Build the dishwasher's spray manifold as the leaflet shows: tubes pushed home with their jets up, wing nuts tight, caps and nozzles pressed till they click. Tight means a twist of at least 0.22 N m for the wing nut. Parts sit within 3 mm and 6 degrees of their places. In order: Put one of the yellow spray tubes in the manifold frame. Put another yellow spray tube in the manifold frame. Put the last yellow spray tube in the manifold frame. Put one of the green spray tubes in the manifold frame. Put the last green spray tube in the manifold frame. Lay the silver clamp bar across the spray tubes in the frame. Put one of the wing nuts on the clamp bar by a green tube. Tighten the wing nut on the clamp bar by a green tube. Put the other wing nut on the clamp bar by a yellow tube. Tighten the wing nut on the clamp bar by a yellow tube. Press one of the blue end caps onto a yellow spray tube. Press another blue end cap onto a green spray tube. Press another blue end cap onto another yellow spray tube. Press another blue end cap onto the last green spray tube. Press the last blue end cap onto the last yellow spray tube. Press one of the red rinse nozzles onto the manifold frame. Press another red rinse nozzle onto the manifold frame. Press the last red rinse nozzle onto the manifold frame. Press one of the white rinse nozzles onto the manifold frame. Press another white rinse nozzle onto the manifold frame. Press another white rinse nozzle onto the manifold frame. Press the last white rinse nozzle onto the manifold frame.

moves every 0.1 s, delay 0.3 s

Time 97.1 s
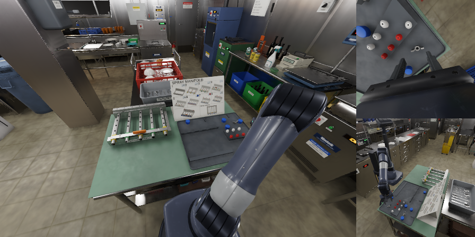C544 R613649360499600500596501473056e566549305

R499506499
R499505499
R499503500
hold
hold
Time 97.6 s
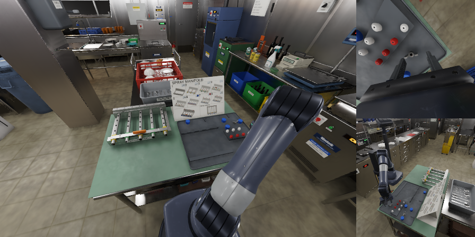C544 R615655360500600500596500472056e568551307

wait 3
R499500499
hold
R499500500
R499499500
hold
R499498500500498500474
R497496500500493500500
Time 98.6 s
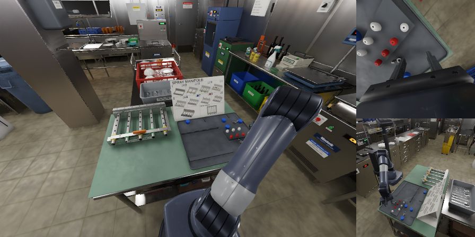C544 R615657360500600500596500472056e568551307

R494494500500487500500
R490495501500477500500
R487498502500469500500
R484499502500463500500
R483499501500460500500
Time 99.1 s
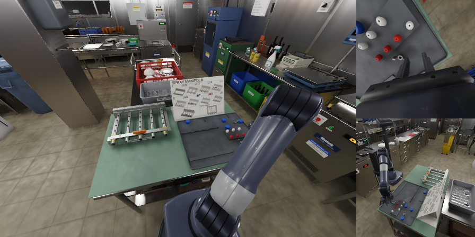C544 R613655360500600500599500486030e567550307

R483499501500459500500
R484500502500461501500
R486500502500464501500
R488500501500469500500
R491500501500478500500
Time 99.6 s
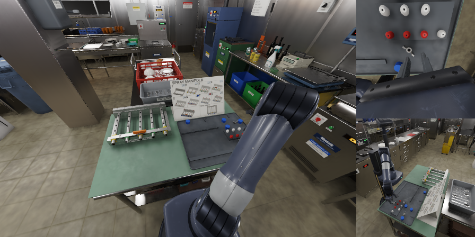C544 R605654361500600500584500555030e563548306

R495501500500487500500
R498503500
R499504500
R499505499
R500505499
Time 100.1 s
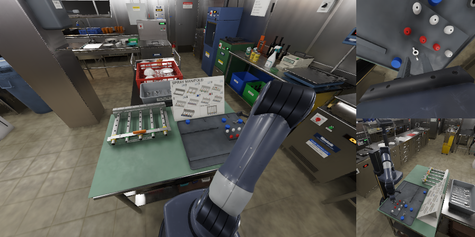C544 R600655362500600500553500585030e560547306

hold
R500500500
hold
hold
R500508500
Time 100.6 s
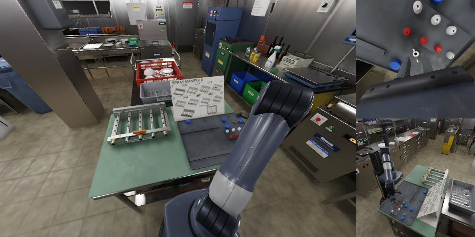C544 R600657362500600500553500585030e561548307

R501516500
R501518499
R500514499501499500500
R499511499
R499507499
hold
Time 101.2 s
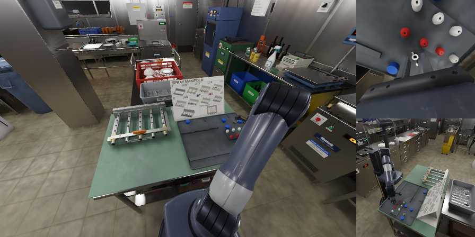C544 R600664362500600500553500585030e562550309

hold
R500499500500500500470
hold
R500500499
hold
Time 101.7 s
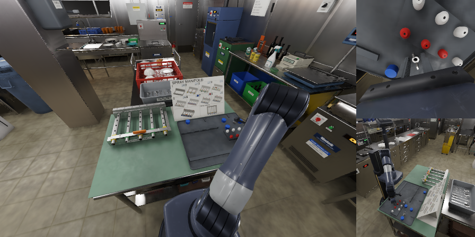C544 R600666362500600501552500585029e563551311

hold
hold
R500489500
R499476500
R497465499
R494460499
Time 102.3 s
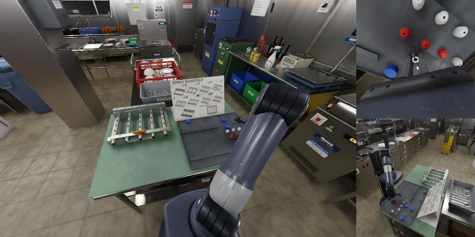C544 R600666362500600501552500585017e563551311

R485463499500498500500
R474473499500496500500
R460485500500494500500
R448493500500493500500
R442496500500492500500
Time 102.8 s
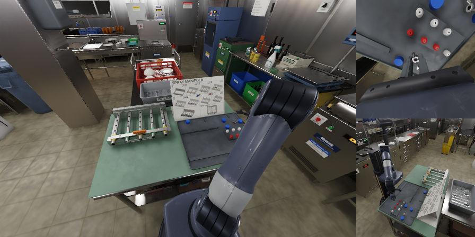C544 R598651362500600501552499585017e557544303

R437496500500491501500
R436497500500491501500
R436498500500491501500
R436498500500491501500
R436499500500491501500
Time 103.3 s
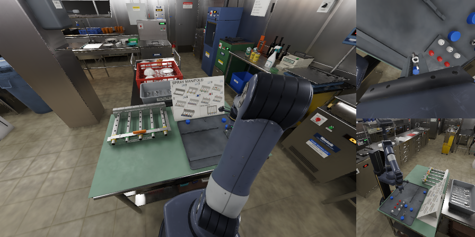C544 R573644362501600501541499591017e543538297

R438498500500492500500
R438498500500492501500
R437497501500491501500
R437497501500491501500
R437497501500491501500
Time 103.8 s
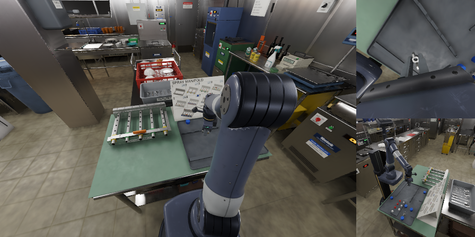C544 R538643361501600501525499597017e532535292

R438498500500491501500
R437498500500491501500
R437497499500491501500
R436497500500491501500
R437498500500491501500
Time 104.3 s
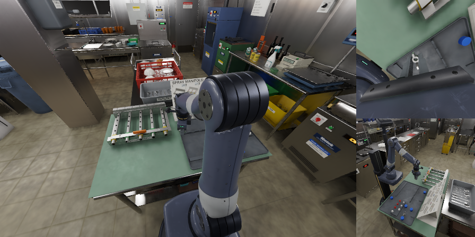C544 R504642361501600501508499600017e522536293

R437498501500491501500
R437498502500491500500
R438497501500491500500
R438497500500491501500
R439498500500492501500
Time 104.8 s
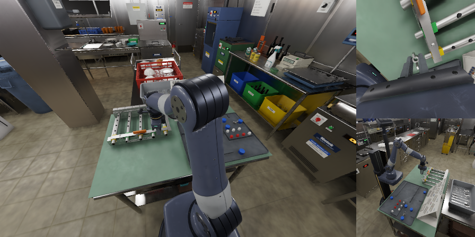C544 R467641360500600501490499599017e508541298

R439498501500492501500
R440498500500491501500
R445498500500492501500
R453499500500493501500
R463500500500494501500
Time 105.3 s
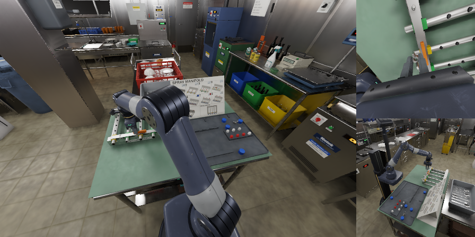C544 R436640360501600501475500597017e489551305

R478501500
R489502500500499500500
R496504500
R500505500
R501505500
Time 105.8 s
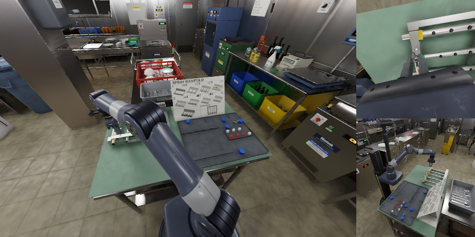C544 R410640359500600500463500593017e475565308

R501504500
R501502499
hold
hold
hold
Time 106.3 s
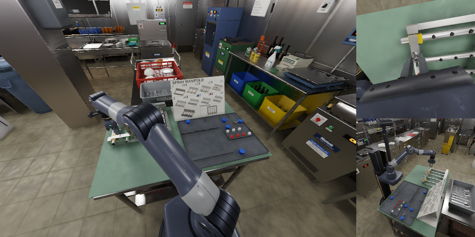C544 R408643360500600500462500593017e474567309

hold
hold
R502499499
R503499499
hold
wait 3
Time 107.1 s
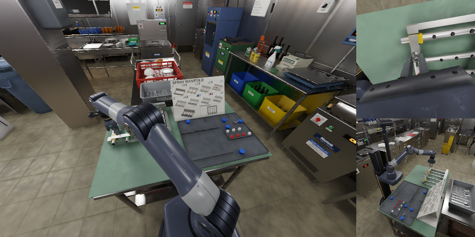C544 R408643360500600500462500593017e474566309

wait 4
R501499500
R501501500
R501504500
R501505500
R501504500500499501500
R501502500
R501501500
R501502499
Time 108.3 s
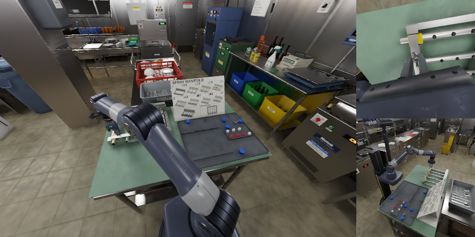C544 R408644360500600500462500593017e474567309

R501502499
R501502499
R501502499
R501502499
R501503500
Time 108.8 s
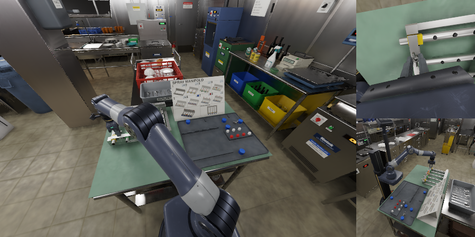C544 R408647360500600500462500592017e474567309

R501503500
R501504500
hold
hold
R501500500500512500500
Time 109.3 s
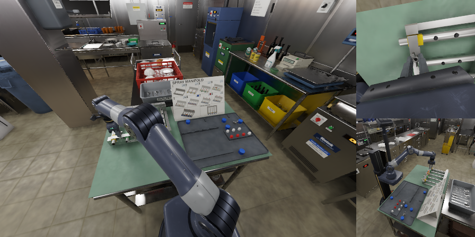C544 R408648360500600500462500592017e473568310

R501501500500525500500
R500501500500536500500
R500501500500543500500
R500501500500549500500
R501501500500554501500
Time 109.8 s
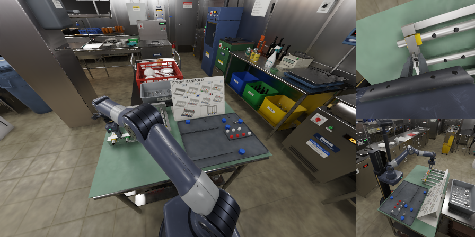C544 R408649360500600500479500598017e473568310

R501501500500555501500
R501501500500555500500
R501501499500553500500
R501501499500546500537
R501501499500528500500
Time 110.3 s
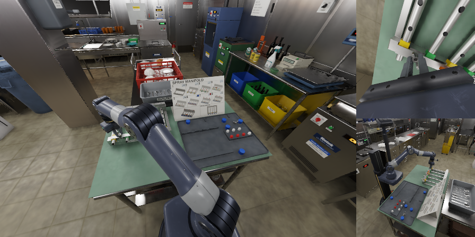C544 R408649360500600500565500576017e473568310

hold
hold
hold
hold
R501498499500498501500
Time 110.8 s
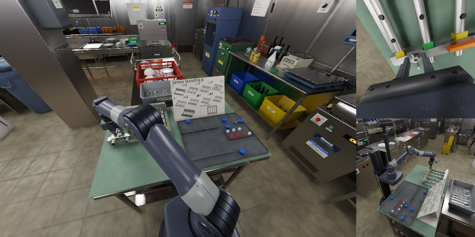C544 R408649360500600500598500522033e473568310

R501498499500487500500
R501497499500474500500
R501496499500463500500
R501496499500456500500
R501496500500452500500
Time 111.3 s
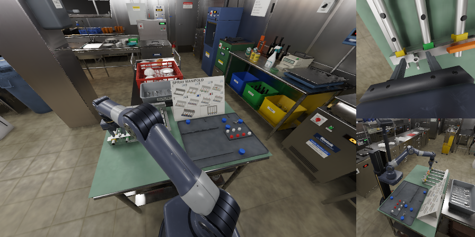C544 R409649360500600500596500530054e473568310

R501496499500451500500
R501496499500450500500
R501497499501453500500
R501499500501459500500
R501499499500468500500
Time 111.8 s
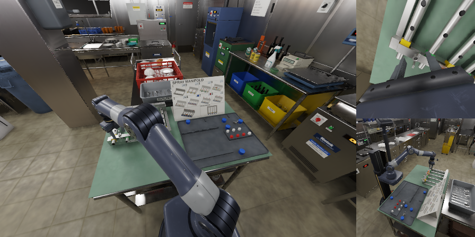C544 R408647360500600500544500590054e473568310

R502499499500481500500
hold
hold
hold
R510497501
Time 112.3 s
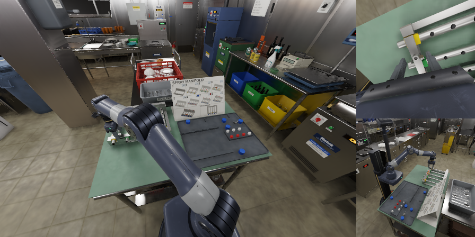C544 R408647360500600500479500598054e473567309

R519496500
R521496489
R517497475
R507498469
R496499471
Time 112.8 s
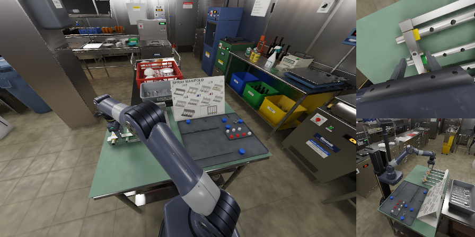C544 R412646360500600501479499598054e476564309

R482499479
R472499489
R470500502
R476500514
R492499524
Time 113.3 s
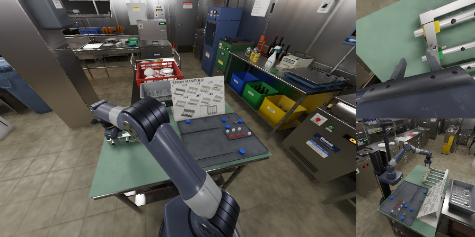C544 R413646347500600501479499598054e478558302

R508499527
R524499520
R533500510
R534500495
R527499483500500500500
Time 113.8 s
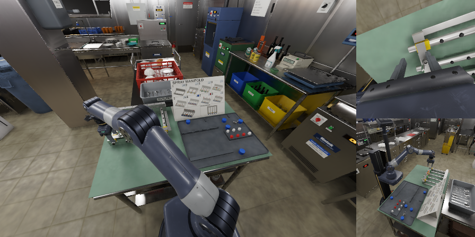C544 R405646355500600500479500598054e472567307

R510498474
R493499472
R478499478
R469499489
R470500504
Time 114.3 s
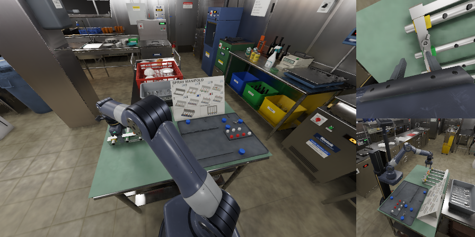C544 R417646352499600501479499598054e480557303

R477501517
R494500526
R510499527
R526499520
R534498508
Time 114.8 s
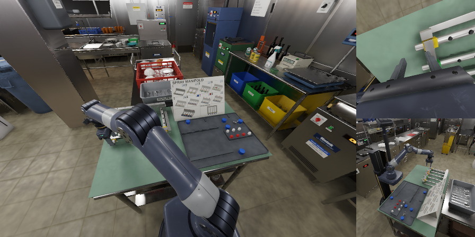C544 R404646349500600500479500598053e472565304

R533498493
R523499481
R506500473
R490499472
R475499481
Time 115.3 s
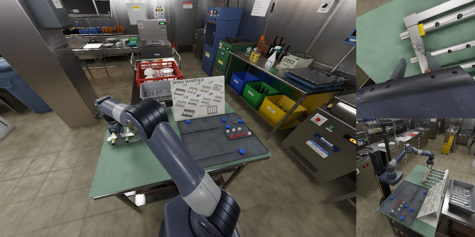C544 R415646356499600500478499598054e478560306

R468499493
R471500507
R480500519
R497500526
R514499526
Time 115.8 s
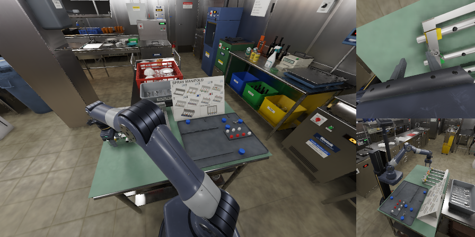C544 R408646346500600501479499598054e475560302

R529499517
R534499505
R531500491
R521500479
R503499473
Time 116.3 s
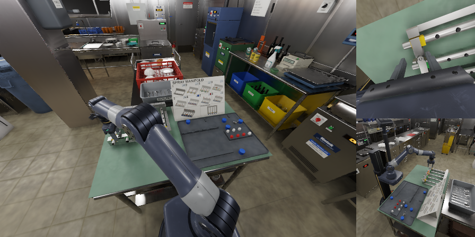C544 R407647357500600500478500598054e474565308

R487499474
R473499482
R468499494
R473499509
R485500520
